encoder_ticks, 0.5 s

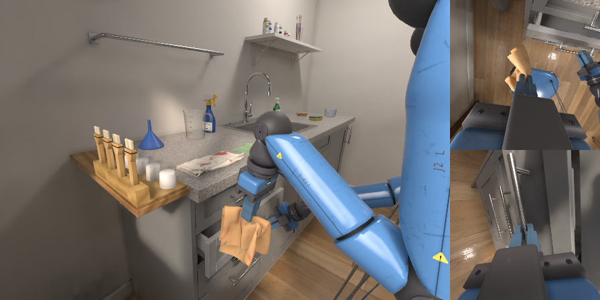R joints -18 -17 84 12 -18 -90, 437 -85 653, 70 29 -65, 67 1 74, 12. L joints -9 -17 142 -2 -114 9, 335 185 892, 21 0 -98, 2 -100 0, 3. Torso joints 649. Base. Camera 78 554 1199, 64 -70 -31, -73 -68 1
1845,1858,3001,2185,1845,1025,12,1949,1858,3668,2023,752,2146,3,649,0,0,2048

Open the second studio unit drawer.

1846,1851,3004,2180,1838,1028,0,1946,1859,3669,2021,751,2148,0,648,0,0,2048
